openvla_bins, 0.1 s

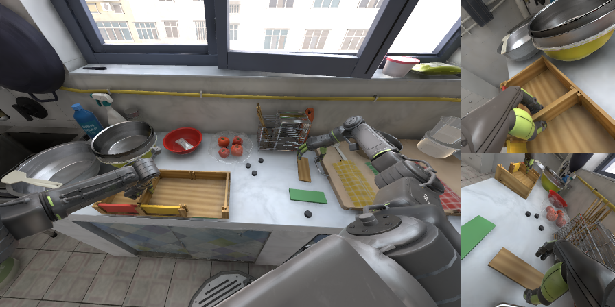R 380 23 745, -1 71 71, -97 -18 16, 69, tips 15 4 124, 23 89 125, 6 89 125, -10 40 66, -22 39 60. L -345 158 640, 8 61 79, 99 3 -12, 3, tips 16 -33 125, 25 -52 125, 7 -51 123, -10 -43 55, -22 -42 51. Base. Head -25 45. Camera 613, 0 -71 -71

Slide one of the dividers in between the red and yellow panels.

128 128 128 128 128 128 184 128 128 128 128 128 128 128 128 128 128 128 128 128 128 128 128 129 130 128 128 128 0 128 128 128 128 128 128 128 128 128 128 128 128 128 128 128 128 128 128 128 128
